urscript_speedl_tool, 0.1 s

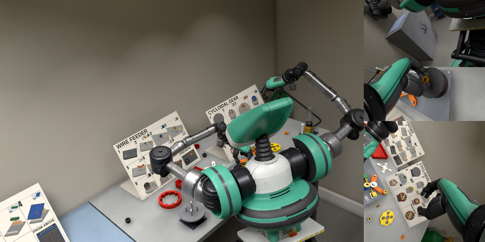R 344 832 1671, -6 95 32, -94 -16 30, 32, tips 15 23 124, 24 70 125, 6 70 125, -10 40 66, -22 39 60. L 166 1055 1454, 0 100 0, -98 0 19, 16, tips 15 -32 123, 24 -63 125, 6 -63 124, -10 -43 56, -22 -42 51. Base. Camera 1169, -6 48 88, 99 12 0

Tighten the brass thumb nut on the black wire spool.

speedl(in_tool([0.000, 0.000, 0.000, 0.00, 0.00, 0.00]), a=5) # right
rq_move(169) # right
set_thumb([0.000, 0.000, 0.000]) # right
set_index([0.000, 0.000, 0.000]) # right
set_middle([0.000, 0.000, 0.000]) # right
set_ring([0.000, 0.000, 0.000]) # right
set_little([0.000, 0.000, 0.000]) # right
speedl(in_tool([-0.004, 0.001, -0.001, 0.00, 0.00, 2.24]), a=5) # left
rq_move(252) # left
set_thumb([0.000, 0.016, 0.000]) # left
set_index([0.000, 0.000, 0.000]) # left
set_middle([0.002, -0.010, 0.001]) # left
set_ring([0.000, 0.000, 0.000]) # left
set_little([0.000, 0.000, 0.000]) # left
set_base([0.000, 0.000, 0.00])
